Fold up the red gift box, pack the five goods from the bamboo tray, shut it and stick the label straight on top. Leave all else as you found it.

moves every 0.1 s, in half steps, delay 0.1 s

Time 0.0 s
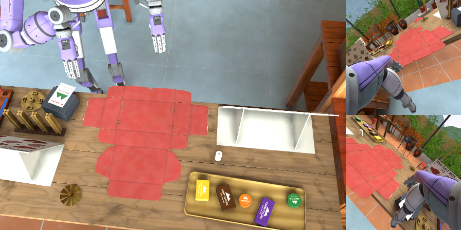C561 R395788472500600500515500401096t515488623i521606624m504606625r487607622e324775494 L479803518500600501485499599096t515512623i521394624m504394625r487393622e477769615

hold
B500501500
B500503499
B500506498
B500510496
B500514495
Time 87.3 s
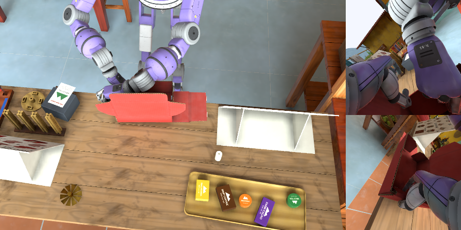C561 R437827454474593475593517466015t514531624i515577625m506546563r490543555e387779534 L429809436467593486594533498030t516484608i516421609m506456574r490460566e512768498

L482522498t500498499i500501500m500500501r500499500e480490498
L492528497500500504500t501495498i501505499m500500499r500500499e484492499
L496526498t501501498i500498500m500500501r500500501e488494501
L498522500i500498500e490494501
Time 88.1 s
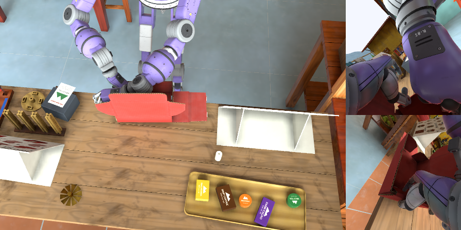C561 R437827454474593475593517466015t514532624i515577625m506546563r490543555e387779534 L424813435461591486592539498026t516481606i516424607m506456574r490460566e506764497

hold
Lt500504501
hold
Lt500504501
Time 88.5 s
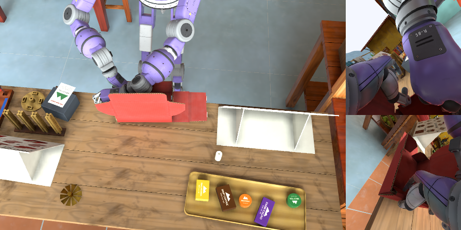C561 R437827454474593475593517466015t514532624i515577625m506546563r490543555e387779534 L424814435462591486592538498026t516481606i516424607m506456574r490460566e506764496

hold
Lt500504501
Rt505517495i500490499m500499501r500500501
Rt506528488i502478495m500499502r500500502
Rt508539481i504467490m500499501
Rr499500500
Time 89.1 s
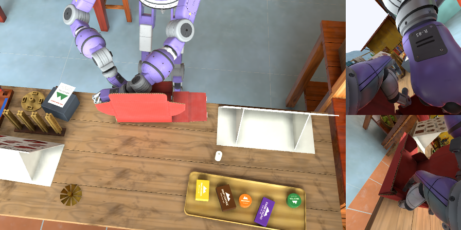C561 R437827454474593475592517466013t514532624i515576625m506546563r490543556e388780534 L424813435462591486592538498027t516482607i516424607m506456574r490460566e506764496

Rt508539480i504469490m500499500r500500499 Lt500504500
Rt508538481
hold
hold
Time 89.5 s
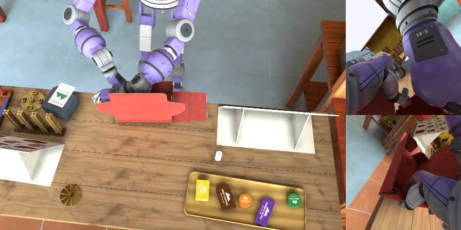C561 R437827454474593475593517466011t514533624i514572625m506546563r490543556e387779534 L424813435462591486592538498027t516483607i516424607m506456574r490460566e506764496

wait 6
Rt508536483i504474493
Rt508528488i503482496r500501499
Rt507523492i502488498
Rt507519494i502492499
Rt506516495i501495499
Rt505514496i500496500
